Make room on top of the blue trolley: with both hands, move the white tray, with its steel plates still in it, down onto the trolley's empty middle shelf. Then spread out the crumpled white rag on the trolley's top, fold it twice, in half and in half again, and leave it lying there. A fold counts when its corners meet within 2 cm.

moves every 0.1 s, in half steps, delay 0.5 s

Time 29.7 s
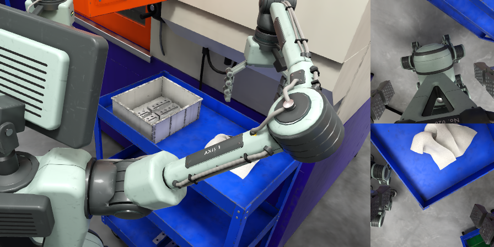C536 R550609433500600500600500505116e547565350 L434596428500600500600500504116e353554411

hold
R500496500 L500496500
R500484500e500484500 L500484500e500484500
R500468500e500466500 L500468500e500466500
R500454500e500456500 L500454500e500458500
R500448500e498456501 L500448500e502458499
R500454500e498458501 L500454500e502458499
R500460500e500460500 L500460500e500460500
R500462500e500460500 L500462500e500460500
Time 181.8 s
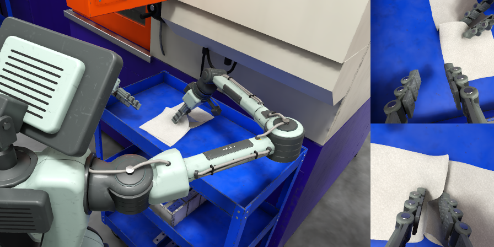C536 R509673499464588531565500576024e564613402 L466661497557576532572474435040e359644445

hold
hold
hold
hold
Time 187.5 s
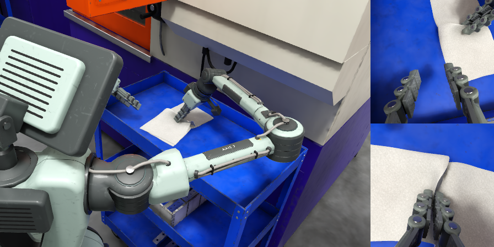C536 R509673499464588531564499576003e563613402 L466661497557576532572474435040e359644445

R496500502500500500540
R497504504
hold
hold
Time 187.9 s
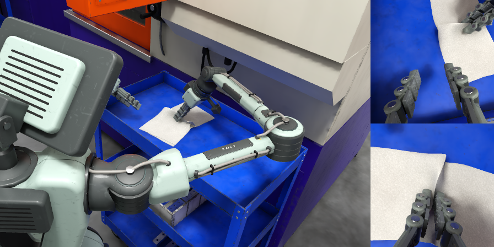C536 R509672499464588531564499576011e563612402 L466661497556576532572474435040e359644445

hold
hold
hold
R500500500500500500518
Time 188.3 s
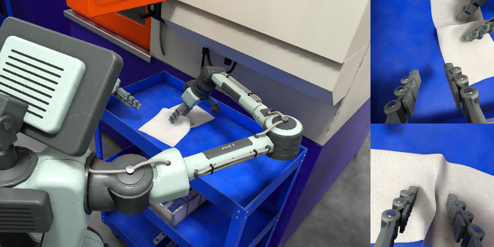C536 R508672500464588531564499577056e563612403 L466661497556576532572474435040e359644445

hold
R501500502
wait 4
R501504502
R499508503
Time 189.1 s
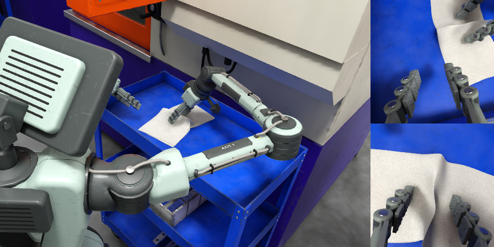C536 R508672500464588531564499576070e563612403 L466661497556576532572474435040e359644445

R498510501
R500510500e498492501
R500510500e498492501
R500510500500500500508e499502503
hold
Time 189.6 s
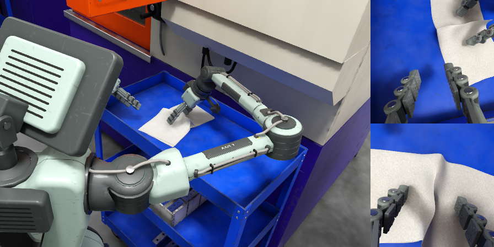C536 R508672500464588531564499577075e563612403 L466661497556576532572474435040e359644445

hold
hold
hold
hold
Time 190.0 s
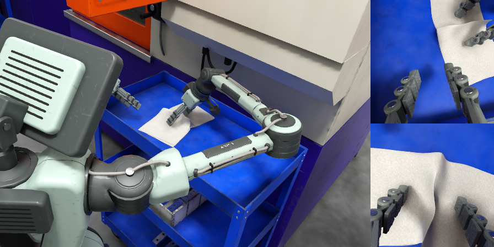C536 R508674501464588531564499576075e563611403 L466661497557576532572474435040e359645445

R499506498499500498509
R495508496
R493508495502500499512
R492508493
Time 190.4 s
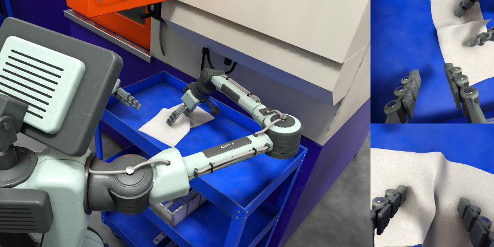C536 R508674501464588531565500576083e563612404 L466661497557576532572474435040e359644445

R490508494500500500512
R491508496
R491506496
R490506494
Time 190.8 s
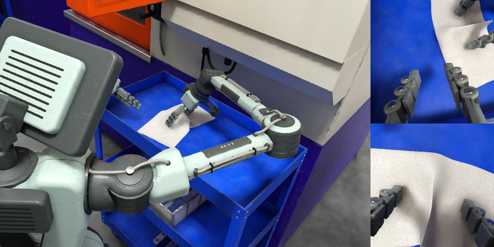C536 R508675500464588530565500576093e563612404 L466661497556576532572474435040e359644445

R491508496
hold
hold
hold
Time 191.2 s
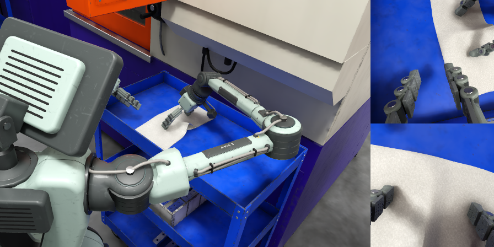C536 R505676499464588531565500576111e563612403 L466661497556576532572474435040e359644445

R500506500500500500492
hold
hold
hold
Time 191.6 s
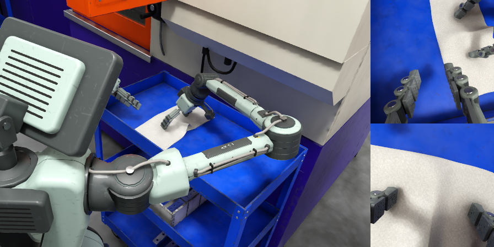C536 R504677498464588531565500576111e563612403 L466661497557576532572474435040e359644445

hold
hold
R503510501499500498492
R502508499
R504508498499500498490
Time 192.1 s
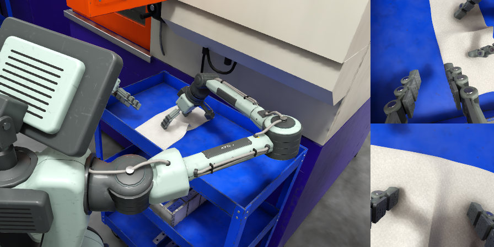C536 R504676498464588531565499576106e563612403 L466661497557576532572474435040e359644445

R504508498
R504508498500500500490
R504508498
R504508498497500499490
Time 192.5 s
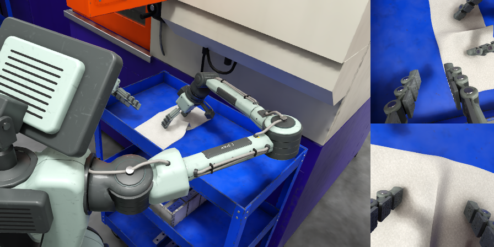C536 R504676498464588531565499576100e563612403 L466660496557576532572474435040e359644445

R504508498497500499490
R503508496
R505508497
hold
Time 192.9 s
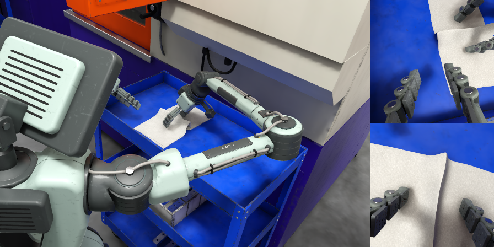C536 R504675498464588532565499576087e563612402 L466661497557576532572474435040e359644445

hold
hold
R502508499499500498490
hold
